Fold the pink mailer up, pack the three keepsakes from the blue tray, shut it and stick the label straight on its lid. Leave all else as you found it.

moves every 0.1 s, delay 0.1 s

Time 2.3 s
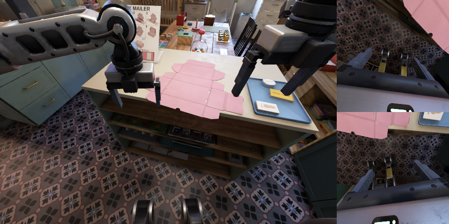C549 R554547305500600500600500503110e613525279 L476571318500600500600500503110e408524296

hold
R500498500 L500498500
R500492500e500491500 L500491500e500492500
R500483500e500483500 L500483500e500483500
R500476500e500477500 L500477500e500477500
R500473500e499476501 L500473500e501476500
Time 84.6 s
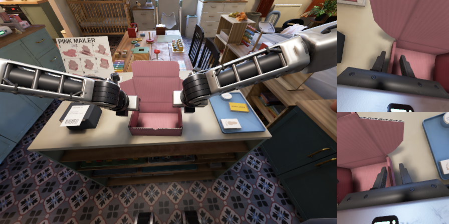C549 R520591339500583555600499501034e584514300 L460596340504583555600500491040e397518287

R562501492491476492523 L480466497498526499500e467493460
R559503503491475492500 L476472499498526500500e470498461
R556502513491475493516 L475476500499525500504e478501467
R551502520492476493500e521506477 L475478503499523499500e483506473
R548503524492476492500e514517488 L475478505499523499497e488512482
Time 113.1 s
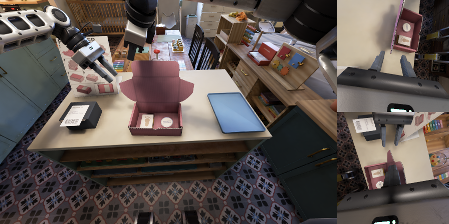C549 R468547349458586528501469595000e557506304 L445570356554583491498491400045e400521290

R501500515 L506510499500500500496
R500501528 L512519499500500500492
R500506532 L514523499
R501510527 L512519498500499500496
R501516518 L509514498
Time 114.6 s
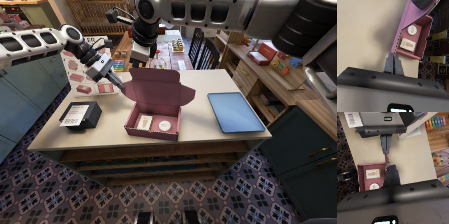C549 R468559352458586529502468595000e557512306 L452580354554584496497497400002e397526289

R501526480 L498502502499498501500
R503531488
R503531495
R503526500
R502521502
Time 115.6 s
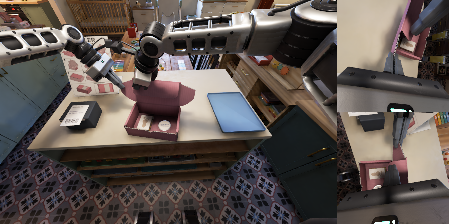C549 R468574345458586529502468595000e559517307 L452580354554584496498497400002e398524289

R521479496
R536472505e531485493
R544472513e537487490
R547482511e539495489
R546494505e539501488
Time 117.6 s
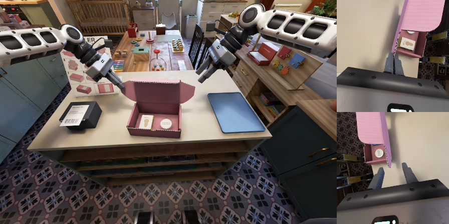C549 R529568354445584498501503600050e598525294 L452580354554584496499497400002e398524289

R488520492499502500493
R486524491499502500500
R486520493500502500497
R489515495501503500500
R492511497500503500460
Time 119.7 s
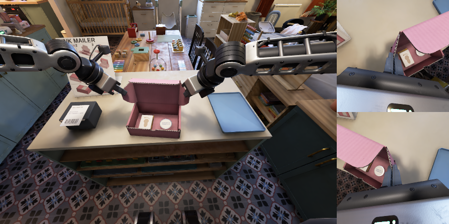C549 R517579341472584547586500551002e599518292 L456580345533585542578500438002e388509275

R488504492503529500500 L510503491504472499500e504519512
R487505491506531501500 L511504490506469498500e510518518
R487506490509530502500 L511505489509470496500e516514521
R489507490511526503500 L510506488511474495500e520512522
R492509489514520503500 L507508488514480495500
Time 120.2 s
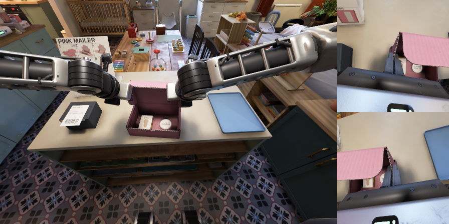C549 R511581337501577564600499500002e580518303 L461582340507578563599502486002e392517283

R494510488517513502500 L504510488517487496500
R497513488519507501500 L502512489519493497500
R498514488520503500500 L500513489519497497500
R499511491514501500500 L500510492514500498500e505519503
R500506496506501500500 L500504496
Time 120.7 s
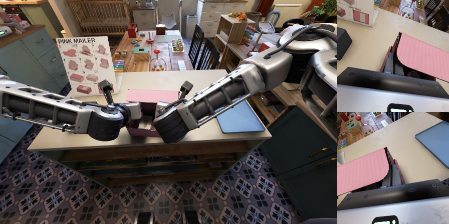C549 R508586331514553584598506480002e562527308 L463587333496553585600494508002e399530290

hold
hold
R501507497506498498500 L499505498506501501500
R502511494512497497500 L499509495512503501500e500521499
R501509495509498498500 L499508495509503501500e498519497
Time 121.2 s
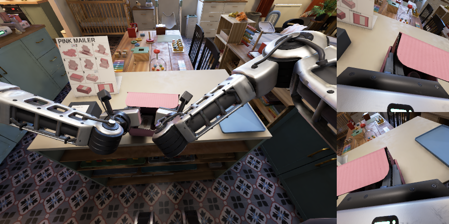C549 R508587329514545588598507481002e559530308 L463589332497545589600494506002e400532291

R500504498502500500514 L499503498502501500500e499506498
Le499500499
R501501500
hold
R500499498
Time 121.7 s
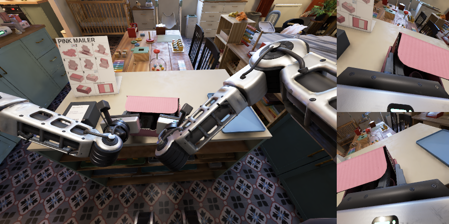C549 R509590328513538592598507483016e556533308 L462590331499538592600494504002e399537290

R499496486e494501500
R500493475500499499505e482487500 Le500500500
R513493477496492495500e497471500
R526492487491485490497e526459498
R524489496484479489500e551447491
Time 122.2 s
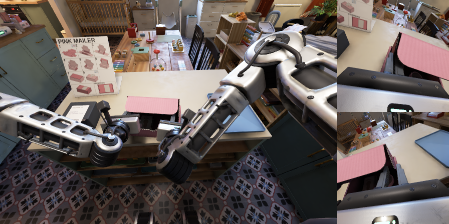C549 R511588320510539591599504488021e553528308 L463591331500538593600494503002e399537290

R513483500480473490500e566437478
R506479500478471490500e574442465
R501471503481473485500e557448459
R493465507485475480505
R482466511490475477500
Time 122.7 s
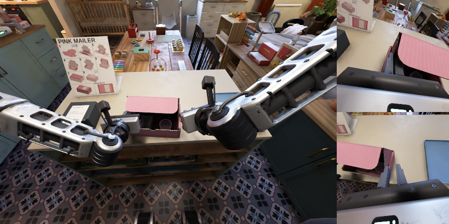C549 R518578320484568572593486534018e583499295 L462590331499538592600494503002e399537290

R474474512492474477518
R469489511489473478500
R466501509485473479514
R466508507483472480500
R468509506482471480513
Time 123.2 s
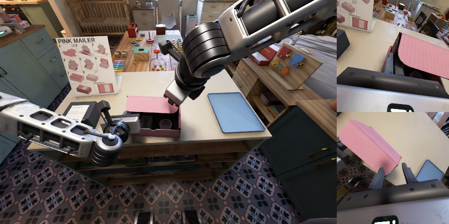C549 R504568326486587548556467576050e572482288 L462590331499538592600494503002e399537290

R473508505482472481500
R475506503484475483503
R479505503490484489500
R482504504
R490502504
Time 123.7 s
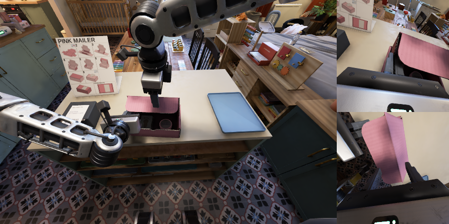C549 R490571328501598517508483598067e554493298 L463590331499538592600494503002e399537290

R497501502
R500500501
hold
R500501500500500500486
R500508499500499500500
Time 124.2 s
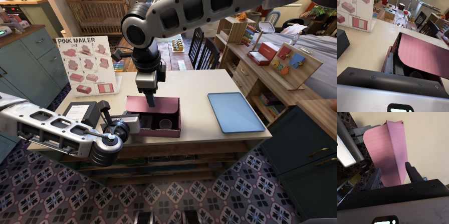C549 R487572329501598517507483598067e551494299 L462590331499538592600494503002e399537290

R499515497500499500495
R498514497
R498507498 L500500500500500500515
L500500500500500500512
R500501499
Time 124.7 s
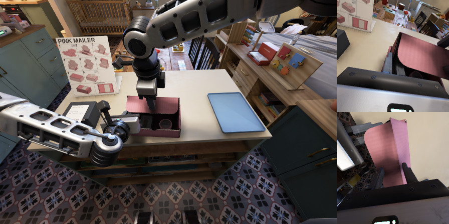C549 R486577328501598517506483598050e551496300 L462590331499538592600494503017e399537290

hold
L501499498501501499504
R500501500 L501495486505505498500e489509490
R500503501500500500504 L498492472509509496500e477517477
R500507502 L483494475509505498500e470521465
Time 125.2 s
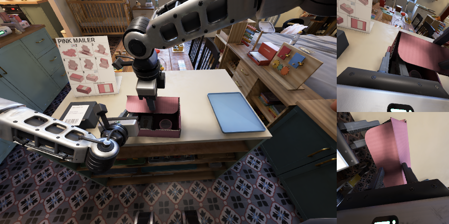C549 R486577328501598517506483598051e550496300 L462589327504534594600492498018e397539288

R500510505500500500497 L467500489507497500500e467517460
R500511507 L464503507503493502500e473509465
R500512507500500500495 L469502520499495503503e481497474
R500512506 L472501527498499509500
R500513504 L470500528499502517505
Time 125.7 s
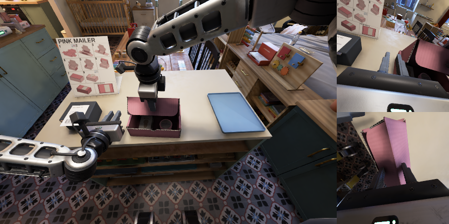C549 R486582331501598518506482598047e550499302 L448589328500528596600495501021e383544271

R500514500502500500500e496502500 L465500522499505523500e485487477
R501516496504500500500e494499499 L461499513500506526500e482489469
R500516494505500499500 L461498498500506528500e482494460
R500516493506500499503 L463498484500506528503
R500516494507500500500 L466500474500506528500
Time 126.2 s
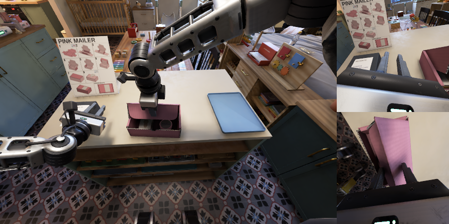C549 R486588329502597524506476597049e547500302 L429588334496527596592539492026e375538257

R500516494509500500500 L469500470500506528500
R500516494510500500500 L472501469500506527500
R500516494509500499505 L472501471500506527503
R500514492501500500500e495507502 L472502474500506528500
R500511490492500501510 L473503477500506528500e501487466
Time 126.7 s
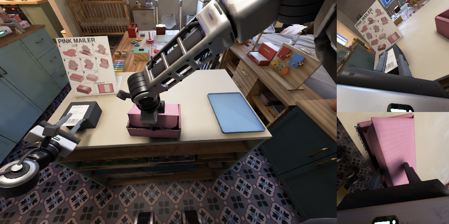C549 R486596326502592539505461592059e540498300 L412588318494525597560579484029e369533231

R500510488485500501500e506506505 L476508482500506527500e502489480
R500510489482500501506e515521510 L479514489499506527503
R499510491482500501500e518528512 L485518497499506528500
R500509495483500501500e513525510 L491517504500506526500
R500508497489500500500 L496515507500504517500
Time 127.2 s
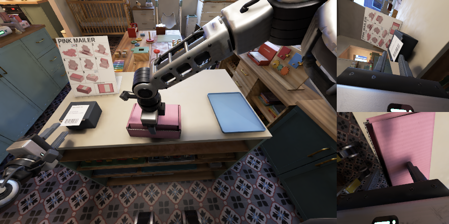C549 R486600321500599513506487599076e545506304 L402595312493522597511597479032e370530222

R501507499494500500503 L497512507
R504490503498500500500 L499507505500500501500
R509471509501500500489 L500503502500500500505
R519465515503500500500
R529472518503500500477e528481494 L500500499500500500497
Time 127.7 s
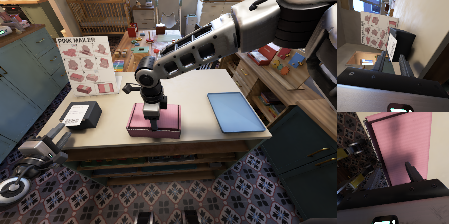C549 R488595323500600508506492600067e550508305 L401599314494521598500598479037e369533228

R535482521503500500500e531486494
R537489521504500500478e530492495
R535494519504500499500e528495495
R531495517503500499478e524496495
R525496514503500500500e518497495
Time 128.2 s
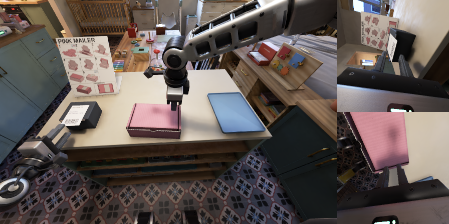C549 R507587333501599514506486599008e565501302 L401599314494521598500598479034e369533228

R518497511503500500500
R510499506
R504499503
hold
hold
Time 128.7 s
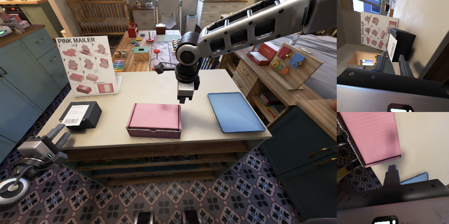C549 R513586337501599517506483598000e572500300 L401599314494521598500598479034e369533228

hold
hold
hold
R499500499
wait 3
L500502507500500499497
L499504513500500499504
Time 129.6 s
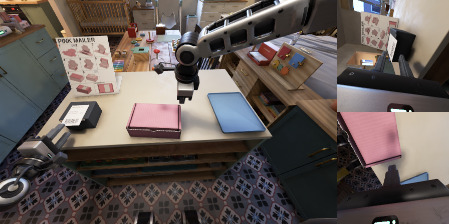C549 R513586337501599517506483598000e572500300 L401599314494521598500598479034e369533228

L499504516
L499503514
L499502511
L499502508500499501500
L500501505
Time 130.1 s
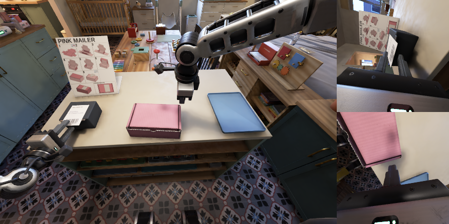C549 R513586337501599517506483598000e572500300 L400600321494521598501598479028e369535233

L500500502500500500503
hold
L500500500500500500495
hold
L500500500500500500470
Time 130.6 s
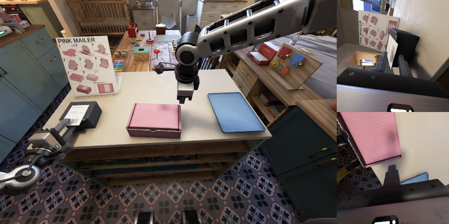C549 R513586337501599517506483598000e572500300 L400601322493521598501598479030e370535235

hold
hold
hold
hold
hold
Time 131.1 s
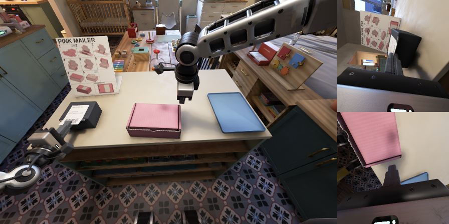C549 R513586337501599517506483598000e571500300 L400600322493519598501598481000e369535235

L500502499
L500497499
L500490499
L500484499
L500481499
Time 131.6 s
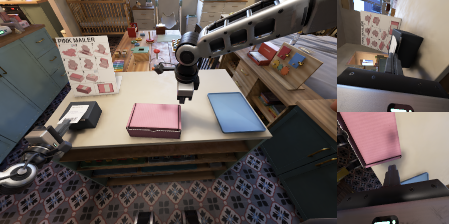C549 R513586337501599517506483598000e572500300 L400597322493521598501598479000e369534232

L500478500
L501476501
L501474500
L501479500
hold
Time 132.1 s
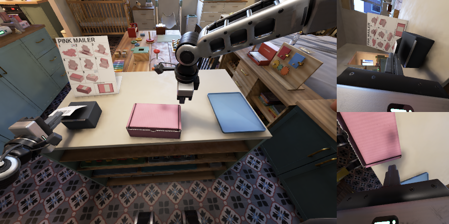C549 R513586337501599517506483598000e572500300 L400585322493521598501598479000e370530223

hold
hold
L500500500
L502500500
L514499503
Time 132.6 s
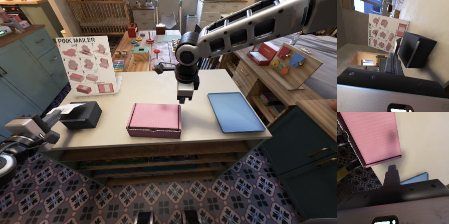C549 R513586337501599517506483598000e572500300 L401583322493521598501598479000e370530221

L528498506500501500500
L537497508500502500500
L540497509
L542497509500501500500
L545497509500501500500
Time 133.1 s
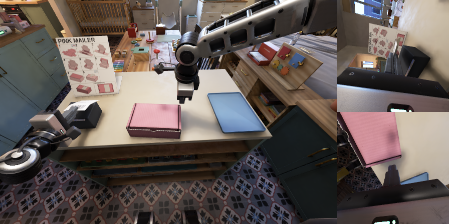C549 R513586337501599517506483598000e572500300 L417582326495521598500598479000e369533233

L548496510500502500500
L549496511e516516555
L550496510500502500500e523516556
L550497509e527518553
L550498505500501500500e532519550
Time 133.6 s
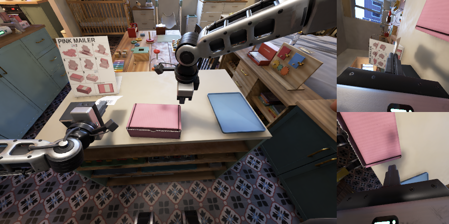C549 R513586337501599517506483598000e571500300 L443580331498521598500598479000e376542260

L551499502500501500500e537520547
L550499498500502500500e539520540
L549500495e542521535
L546501494500501500500e542519530
L543502494500502500500e541516524
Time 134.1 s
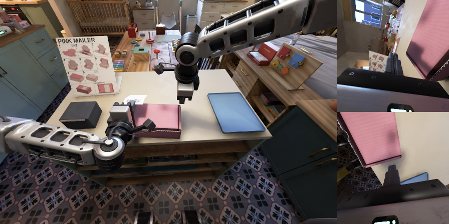C549 R513586337501599517506483598000e572500300 L469580330500521598499598479000e396553283

L539504493
L535507492500502500500
L529510493
L521514495500502500500
L513515498
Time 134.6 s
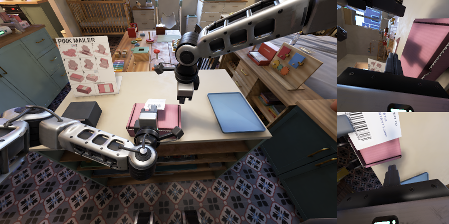C549 R513586337501599517506483598000e571500300 L488583327503521598498598479000e416562292

L506515499
L502509499500501500500
L501503499
L500500500
hold
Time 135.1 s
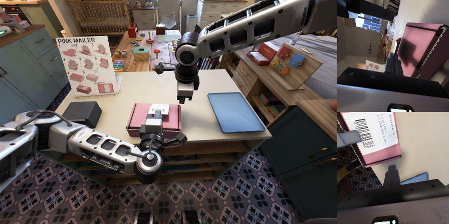C549 R513586337501599517506483598000e572500300 L490588326504521598498598479000e419565291

R498500501
R490501503499500500500 L500503498
R481502505497500500500 L500506497e503501500
R476503506496500500500 L500509497e503502500
R475504507496500500500 L500509498
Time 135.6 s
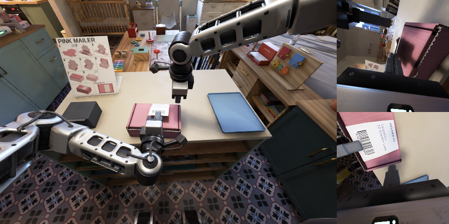C549 R508586339501599514506486599000e568502301 L490590325504521598498598479000e419566291

R475505507496500500500 L500511497
R475505507496500501500 L500511496
R477509506496500501500 L499512496
R479514505497500500500 L499511496
R484517504497499500500 L499510497
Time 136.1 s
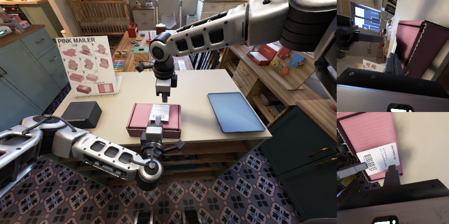C549 R495590342500600507506493600000e555509305 L490596324505521598498598479000e420568290

R490518503496499500500e485516503 L500508498
R495518501496500500500e490512501
R498517500497500501500 L500501500
R499516499
R500514500 L500500500
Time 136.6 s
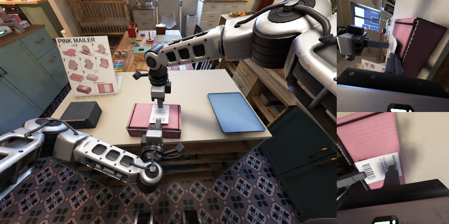C549 R491599343500600500505500600000e548518307 L490598323504521598498598479000e420570289

R500509500500500500500
R500506500 L500500500500500500514
L500501500500500500509
hold
hold
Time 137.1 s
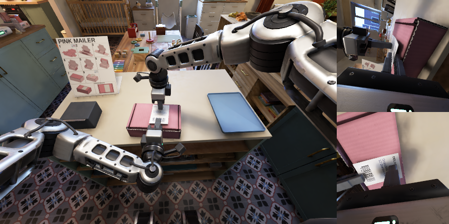C549 R491601343500600500505500600000e548520307 L490599323504521598498598480008e420570289

L500500499
L500499495
R500504500 L500497489e500507495
R500496499 L499496481e499513489
R499489496 L498495477e498516486
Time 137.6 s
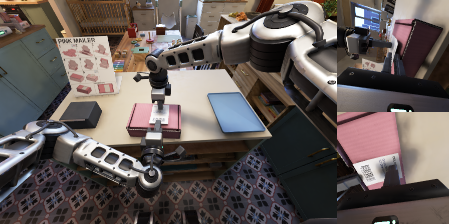C549 R491601343500600500505500600000e548520307 L490598319505521598498598479008e420571288

R499487483 L498496484e499511490
R499494472 L500498494500499500500
R499505478
R500513490
R499514497
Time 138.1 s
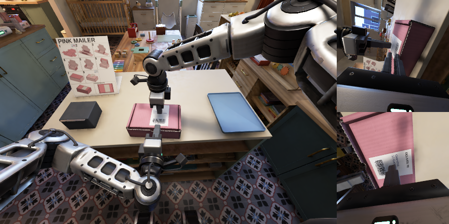C549 R490599334499600500505500600000e551515307 L490596314504521598498598479008e420576284

R499511499
hold
R500505499
R500497497e499494499
R500489493
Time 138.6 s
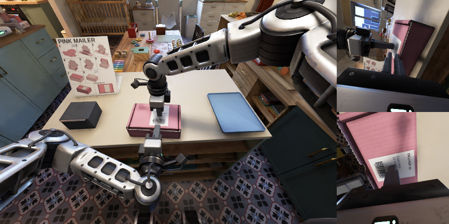C549 R490601334500600501505499600000e550517307 L490596314504521598498598479008e420576284

R499486479
R499491467
R499503474
R500512489
R500514498
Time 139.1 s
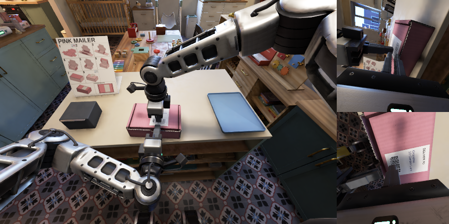C549 R490599323500600500505500600000e552511306 L490596314504521598498598479008e420576284

R500511500e495504501
R500506500
hold
R500504500
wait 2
R507483501500500500514 L493493502500500500508e490499496
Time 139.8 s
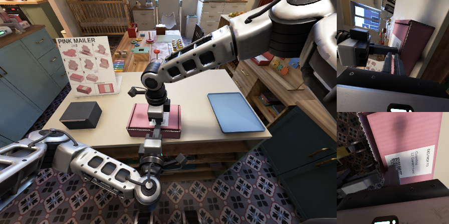C549 R490602323500600500505500600000e551512306 L490597314504521598498598479008e420576284

R516464502500500500520 L486486503500500500516e480499491
R527458504500500500500 L483482502e477499488
R536467504499500500510 L484481501500500500508e478499488
R541478505 L485483502e479500487
R542487504500500500510 L486485502500500500508e481500487
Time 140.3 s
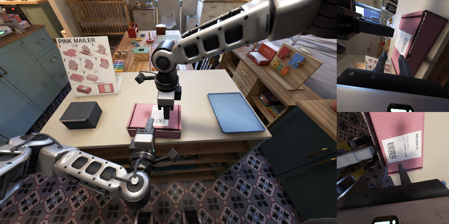C549 R500588324500600500505500600030e563503303 L483590315504521598498598479032e411575280

R539492502 L488487501
R535494501500500499510 L490490500
R528496501
R521497501 L498499501
R511498501
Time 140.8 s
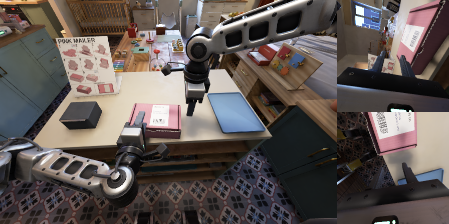C549 R520583325500600500505500600050e581500297 L478584315504521598498598479040e405574276

R504499500 L500500500
R500500500
hold
hold
hold
